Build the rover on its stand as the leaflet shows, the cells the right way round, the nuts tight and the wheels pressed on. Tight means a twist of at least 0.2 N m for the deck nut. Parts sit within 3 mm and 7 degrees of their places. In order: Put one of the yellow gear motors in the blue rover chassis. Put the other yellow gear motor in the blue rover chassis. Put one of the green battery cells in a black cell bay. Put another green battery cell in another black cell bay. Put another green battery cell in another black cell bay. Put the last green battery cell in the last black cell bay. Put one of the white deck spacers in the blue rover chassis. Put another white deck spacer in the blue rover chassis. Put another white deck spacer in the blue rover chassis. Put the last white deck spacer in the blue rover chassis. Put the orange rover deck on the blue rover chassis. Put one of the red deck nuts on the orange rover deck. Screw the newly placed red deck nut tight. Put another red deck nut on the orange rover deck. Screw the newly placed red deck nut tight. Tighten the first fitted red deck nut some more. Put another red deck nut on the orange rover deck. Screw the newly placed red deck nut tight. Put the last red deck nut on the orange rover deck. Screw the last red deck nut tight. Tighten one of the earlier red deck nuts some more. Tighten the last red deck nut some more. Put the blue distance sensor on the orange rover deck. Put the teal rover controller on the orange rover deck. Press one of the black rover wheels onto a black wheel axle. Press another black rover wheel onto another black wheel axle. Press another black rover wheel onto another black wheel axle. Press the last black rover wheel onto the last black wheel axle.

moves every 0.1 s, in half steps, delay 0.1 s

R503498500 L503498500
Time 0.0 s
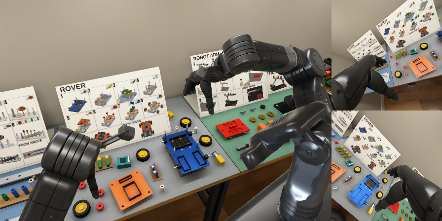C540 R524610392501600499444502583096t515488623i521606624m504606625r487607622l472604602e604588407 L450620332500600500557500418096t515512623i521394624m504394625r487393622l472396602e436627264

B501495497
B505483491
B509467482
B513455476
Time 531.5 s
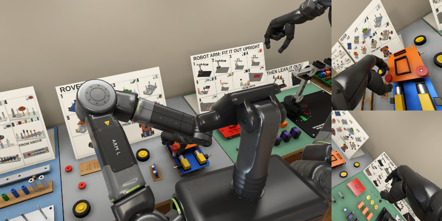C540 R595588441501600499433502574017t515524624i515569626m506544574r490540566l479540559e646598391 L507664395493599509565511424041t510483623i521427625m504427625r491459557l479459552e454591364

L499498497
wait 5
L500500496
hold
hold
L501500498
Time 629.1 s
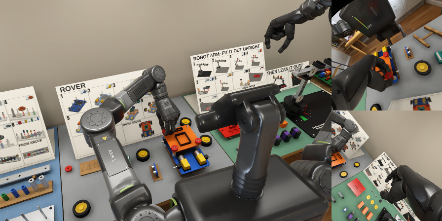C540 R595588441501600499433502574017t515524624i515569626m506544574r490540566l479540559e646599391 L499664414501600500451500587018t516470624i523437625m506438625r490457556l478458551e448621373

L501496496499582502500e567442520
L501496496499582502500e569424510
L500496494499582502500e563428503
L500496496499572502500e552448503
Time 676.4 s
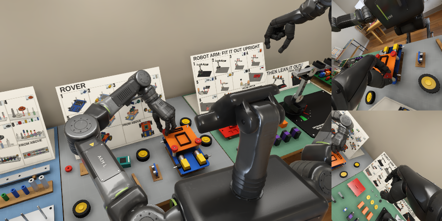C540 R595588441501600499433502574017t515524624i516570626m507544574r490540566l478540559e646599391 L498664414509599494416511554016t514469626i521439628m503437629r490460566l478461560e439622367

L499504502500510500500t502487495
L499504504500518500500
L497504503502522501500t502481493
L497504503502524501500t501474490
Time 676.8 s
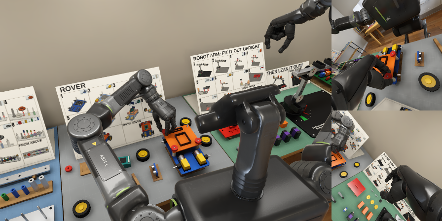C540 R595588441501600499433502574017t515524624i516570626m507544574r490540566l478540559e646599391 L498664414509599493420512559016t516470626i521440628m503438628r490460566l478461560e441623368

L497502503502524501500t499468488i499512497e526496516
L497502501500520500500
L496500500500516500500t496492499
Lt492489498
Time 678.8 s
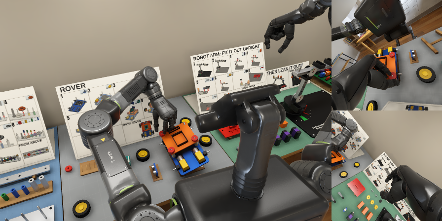C540 R595588441501600499433502574017t515524624i515569626m507544574r490540566l479540559e646599391 L498664414508599491433512573017t531481627i521447626m504451623r490460566l479461560e446622372

Lt488483496
L498506499t489475491
L498504499t490472489
Lt495469487
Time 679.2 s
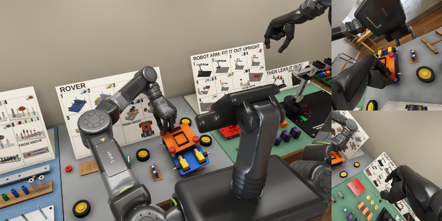C540 R595588441501600499433502574017t515524624i515569626m507544574r490540566l479540559e646599391 L498663415508599491433512573006t513469626i521444627m504450623r490460566l479461560e446622372

L499504497t505483493
Lt507499501
L496502499t508507504
Lt507509504
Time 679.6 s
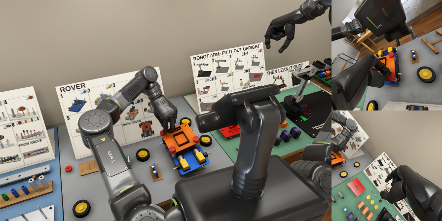C540 R595588441501600499433501574017t515524624i515569626m507544574r490540566l479540559e646599391 L498663415508599491433512573000t507452620i521446627m504444626r490460566l479461560e447622372

L494502500
L494500500t512511503
L493500497t518515504
L493500497t521518504
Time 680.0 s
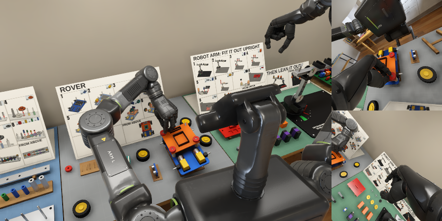C540 R595588441501600499433502574017t515524624i515569626m507544574r490540566l479540559e646599391 L498663415508599491433512574000t510458623i521446626m504447625r490460566l479461560e447622372

L493500495t520514502
L497500497t506506501
L496498499t490493499
L498498499t484488499
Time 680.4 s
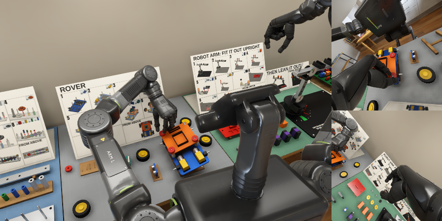C540 R595588441501600499433502574017t515524624i515569626m507544574r490540566l479540559e646599391 L498663414508599491433512573011t532475626i521447626m504451623r490460566l479461560e446622372

L498498499t487489498
L500500500t493493498
Lt492490497
L501500498t492488495
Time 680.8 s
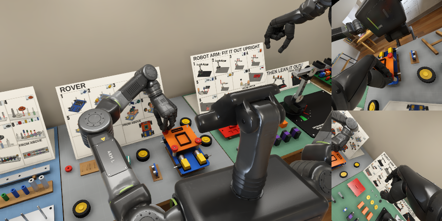C540 R595588441501600499433502574017t515524624i515569626m507544574r490540566l479540559e646599391 L498662415507599491433512573000t517465625i521451625m504451623r490460566l479461560e447622372

Lt492487495
L501498498t497493497
L501498496t502499500
L501496496t504502501
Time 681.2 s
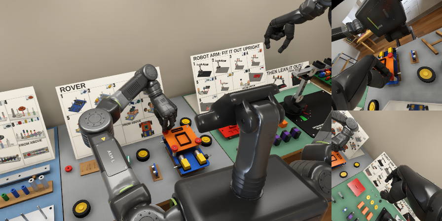C540 R595588441501600499433502574017t515524624i515569626m506544574r490540566l479540559e646599391 L498662415507599491433511573000t510459623i521451625m504449624r490460566l479461560e447622372

L501494496t504502501
hold
L497494497
hold
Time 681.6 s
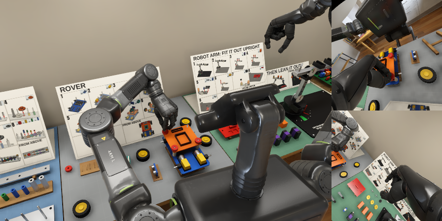C540 R595588441501600499433502574017t515524624i515569626m506544574r490540566l479540559e646599391 L498661415507599491433511573000t513462624i521451625m504450623r490460566l479461560e447621372

L499494497
hold
L501496496
hold
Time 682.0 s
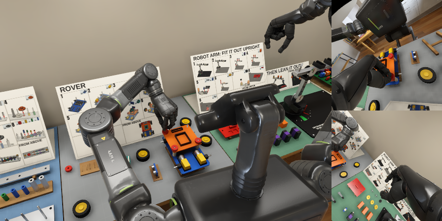C540 R595588441501600499433502574017t515524624i515569626m506544574r490540566l479540559e646599391 L498661415507599491433511573000t513462624i521451625m504450623r490460566l479461560e447621372

hold
hold
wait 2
L495496496504498501500t502502500i503492501m501492502
L492492493505496504500t502508500i502486501m502487502
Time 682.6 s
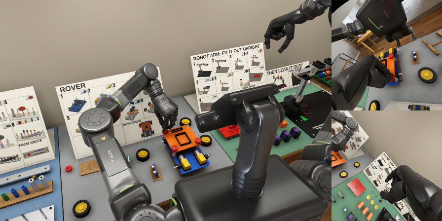C540 R595588441501600499433502574017t515524624i515569626m506544574r490540566l479540559e646599391 L498660415507599491433511573000t513462624i521451625m504450623r490460566l479461560e447621372

L484484487508492507500t501513500i503481501m502482501
L474480484509486510500t500517500i501484500m501482500e468474473
L461482479510480508500t500512500i501487499
L448488474506474507500
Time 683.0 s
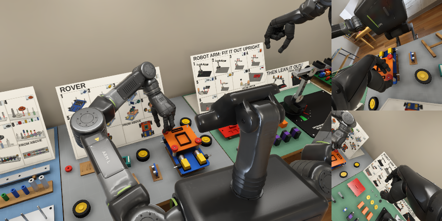C540 R595588441501600499433502574017t515524624i515569626m506544574r490540566l479540559e646599391 L495658413502600497428504569031t515476624i524432626m506430625r490460566l479461560e443618369

L432496470503468503500i500496500
L422502470502464501500e431500435
L417506470500462500500
L416506468500462500500
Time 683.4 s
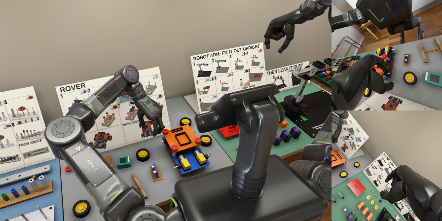C540 R595588441501600499433502574017t515524624i515569626m506544574r490540566l479540559e646599391 L482658408500600500414500552039t515480624i524426625m506426625r490460566l479461560e430617358

L417504464500462500500
L417506459500462500500e446506417
L416506461500462500500
L417506464500462500500
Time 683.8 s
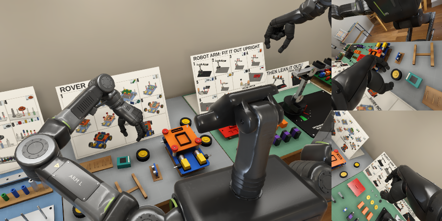C540 R595588441501600499433502574017t515524624i515569626m506544574r490540566l479540559e646599391 L466659402500600500404500528039t515480624i524426625m506426625r490460566l479461560e418619343

L418510468500462500500
L421512472500462500500
L426512476500462500500e478508434
L430510477500460500500
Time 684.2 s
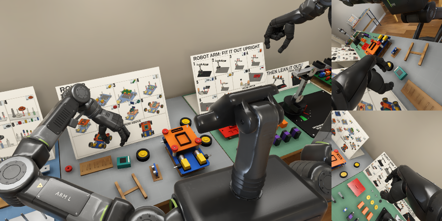C540 R595588441501600499433502574017t515524624i515569626m506544574r490540566l479540559e646599391 L450661396501600500400501502039t515480624i524426625m506426625r490460566l479461560e411621327

L430508475500460500500
L430512475499460502500
L431512478499460502500
L433512479500460500500
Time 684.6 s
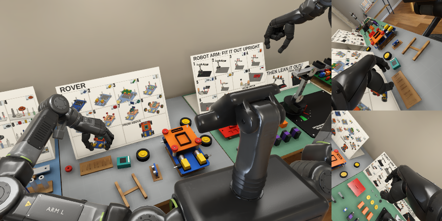C540 R595588441501600499433502574017t515524624i515569626m506544574r490540566l479540559e646599391 L437664392501600500402501478039t515480624i524426625m506426625r490460566l479461560e408623315

L434510477500460500500
L430510475500460500500
L432510476501460503500
L433514479501460503500
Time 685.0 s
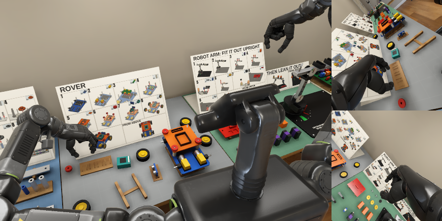C540 R595588441501600499433502574017t515524624i515569626m506544574r490540566l479540559e646599391 L422666388501600500414501450039t515480624i524426625m506426625r490460566l479461560e407626304

L444516483500464500500
L451520488500470500500
L462524494500476500500
L469526497499478502500
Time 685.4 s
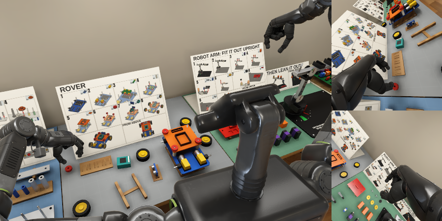C540 R595588441501600499433502574017t515524624i515569626m506544574r490540566l479540559e646599391 L411670385501600500428500431039t515480624i524426625m506426625r490460566l479461560e407628297

L475526497499482502500
L479522498502484501500
L484518498502488501500
L488512498500492500500
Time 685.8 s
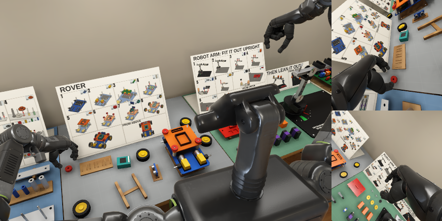C540 R595588441501600499433502574017t515524624i515569626m506544574r490540566l479540559e646599391 L406676385501600500437500423039t515480624i524426625m506426625r490460566l479461560e407630294

hold
L499500497500498500500
hold
hold
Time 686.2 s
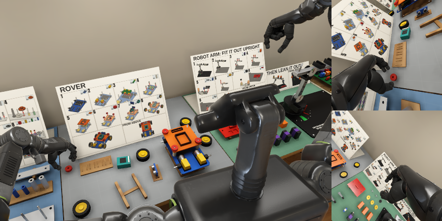C540 R595588441501600499433502574017t515524624i515569626m506544574r490540566l479540559e646599391 L404677385501600500439500421039t515480624i524426625m506426625r490460566l479461560e407630294

hold
hold
hold
L504496501
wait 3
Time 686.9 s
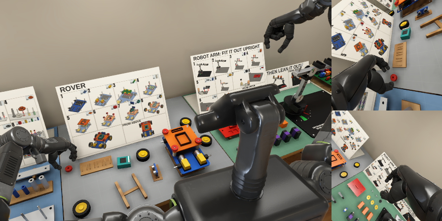C540 R595588441501600499433502574017t515524624i515569626m506544574r490540566l479540559e646599391 L405677385500600500439500421039t515480624i524426625m506426625r490460566l479461560e407630294

L503500499
L503504499
L503510499
L501516496502500501500
L503520497
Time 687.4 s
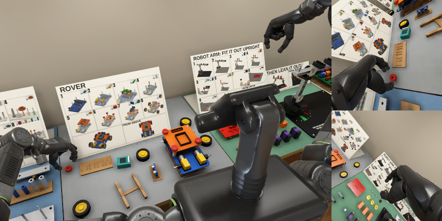C540 R595588441501600499433502574017t515524624i515569626m506544574r490540566l479540559e646599391 L405679385500600500439500421039t515480624i524426625m506426625r490460566l479461560e407630294

L501522498
L502518501
L501518498
L503512497
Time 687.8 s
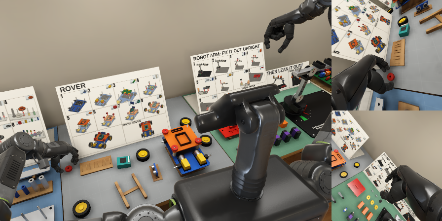C540 R595588441501600499433502574017t515524624i515569626m506544574r490540566l479540559e646599391 L405683385500600501439501421039t515480624i524426625m506426625r490460566l479461560e407631293

L503508497
L503504499
hold
L500500500
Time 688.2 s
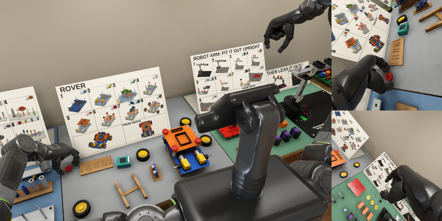C540 R595588441501600499433502574017t515524624i515569626m506544574r490540566l479540559e646599391 L405685385500600501439501421039t515480624i524426625m506426625r490460566l479461560e407631293

hold
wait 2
Lt500495500i500505500m500504500
hold
Lt500495500i500505500m500504500
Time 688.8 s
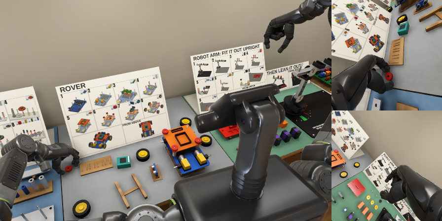C540 R595588441501600499433502574017t515524624i515569626m506544574r490540566l479540559e646599391 L405685385500600501439501421035t515478624i524428625m506428625r490460566l479461560e407631294

Lt500496500i500505500m500504500
Lt500496500i500505500m500504500
Li500505500m500504500
Lt500496500i500505500m500504500
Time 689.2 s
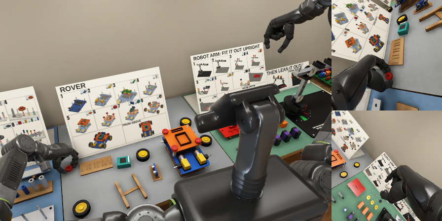C540 R595588441501600499433502574017t515524624i515569626m506544574r490540566l479540559e646599391 L405685385500600501439501421025t515473624i524435625m506433625r490460566l479461560e407631294

Lt500496500i500505500m500504500
Lt500501500i500501500m500504501
Lm500504501
Lt500498499i500503499m501500500
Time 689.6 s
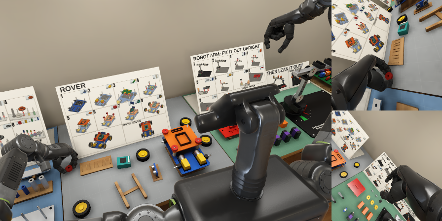C540 R595588441501600499433502574017t515524624i515569626m506544574r490540566l479540559e646599391 L405685385500600501439501421021t515473625i524437626m506437626r490460566l479461560e407631294

Lt501491499i499505499m500500499r500500499l500500499
Lt501488498i499506499m500501498r500500497l500500497
Lt501490498m500503498
L503496499r500500497
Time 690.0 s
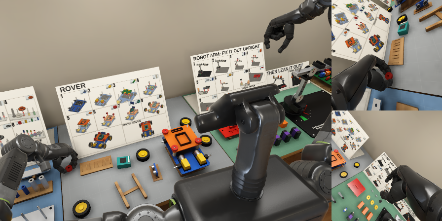C540 R595588441501600499433502574017t515524624i515569626m506544574r490540566l479540559e646599391 L405685385500600501439501421019t515471625i524437626m506437625r490460564l479461558e407631294

L503494499i499507498r500500497l501499498
L503488499l501499498
L505482498r500500497l501499498
L511470498500498500500t501491498r500499497l500500498
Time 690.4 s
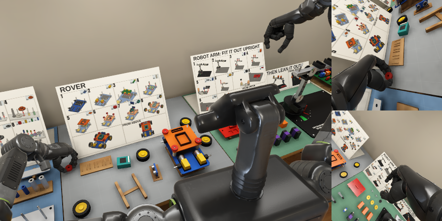C540 R595588441501600499433502574017t515524624i515569626m506544574r490540566l479540559e646599391 L405684385500600501439501421019t515471624i524438626m507437625r490460561l479460555e407631293

L517460500500494500500
L525448501500492500500r500499497l500500498
L534444500500490500500
L544442504500488500500
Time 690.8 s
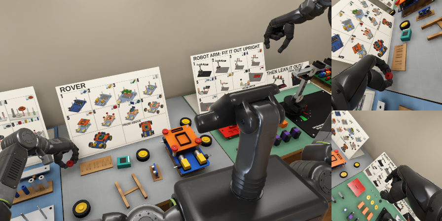C540 R595588441501600499433502574017t515524624i515569626m506544574r490540566l479540559e646599391 L409676386500600500442501418019t515471624i524438626m507437625r490459558l479460553e407630292

L548448508500486500500r500499499l500499499
L559456514500478500500
L569468520500472500500
Re501500498 L579476522500466500500e499486508
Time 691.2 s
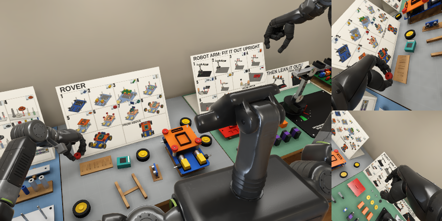C540 R595588441501600499433502574017t515524624i515569626m506544574r490540566l479540559e646599391 L419667388500600500452500412019t515471624i524438626m507437625r490458556l478459552e407629291

L584478522500466500500t501490497m499503499r500499499l500499499
L586480520501466498500t501489497i499507498m499504499
L585484520501466498500t502488497i499508498
L584486522501464498500
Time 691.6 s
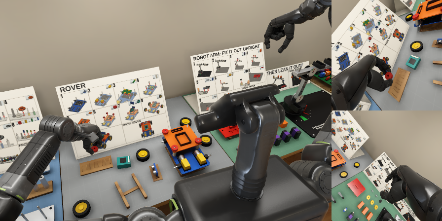C540 R595588441501600499433502574017t515524624i515569626m506544574r490540566l479540559e646598391 L435664392500600500473500404018t515471624i524438626m506437625r490457556l478458551e407627293

L585484524500464500500i498508497
L587482525500466500500e502466572
L587482525500466500500
L588482523500466500500
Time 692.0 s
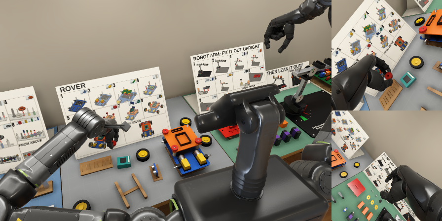C540 R595588441501600499433502574017t515524624i515569626m506544574r490540566l479540559e646598391 L451661397500600500496500400018t515471624i524438626m506438625r490457556l478458551e407623304

L589482524500464500500e523450597
L587478525500466500500
L584478526500464500500
L584478528503466499500
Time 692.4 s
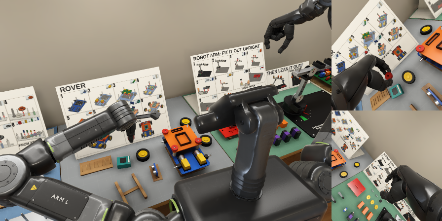C540 R595588441501600499433502574017t515524624i515569626m506544574r490540566l479540559e646599391 L468658402499600500519500402018t515471624i524438625m506438625r490457556l478458551e411613323

L582484525502466501500
L580490527500466500500t500489497e573454601
L581494529500464500500
L581496535501464498500
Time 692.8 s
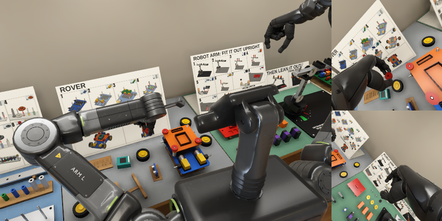C540 R595588441501600499433502574017t515524624i515569626m506544574r490540566l479540559e646599391 L483655408499600500542501409018t515471624i524438625m506438625r490457556l478458551e423604343

L581500540500464500500
L579500539500464500500e600478579
L578500532500464500500
L571500527503464499500
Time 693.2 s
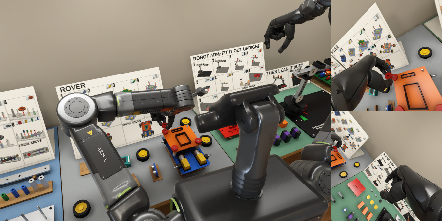C540 R595588441501600499433502574017t515524624i515569626m506544574r490540566l479540559e646599391 L498655415499600500560500420018t515470624i524438625m506438625r490457556l478458551e442599361

L565502525503466499500
L560506523500472500500
L554506521500480500500
L546506520501484498500
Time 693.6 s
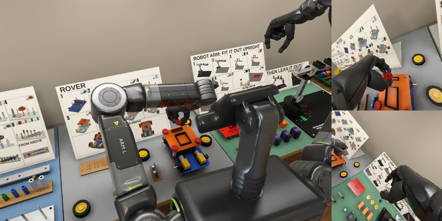C540 R595588441501600499433502574017t515524624i515569626m506544574r490540566l479540559e646599391 L512656421499600500578501437018t514470624i524438625m506438625r490457556l478458551e459598371

L537506514501486498500
L530508512500488500500
L522508509502492501500
L511510504
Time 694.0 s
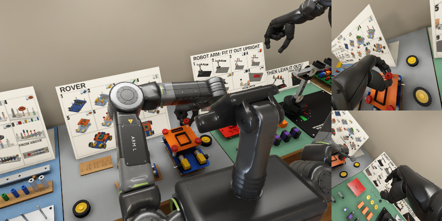C540 R595588441501600499433502574017t515524624i515569626m506544574r490540566l479540559e646599391 L520658424499600500583501445018t514470624i524438625m506438625r490457556l478458551e470600375

L504508500
L501506498
L501504496
L500502496500498500500
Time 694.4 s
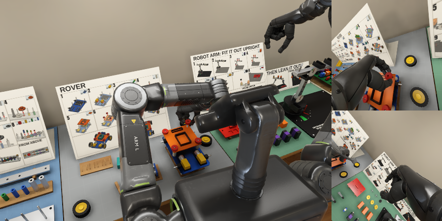C540 R595588441501600499433502574017t515524624i515569626m506544574r490540566l479540559e646599391 L521660425499600501584501446018t514470624i524438625m506438625r490457556l478458551e472601377

Le504496500
hold
hold
hold
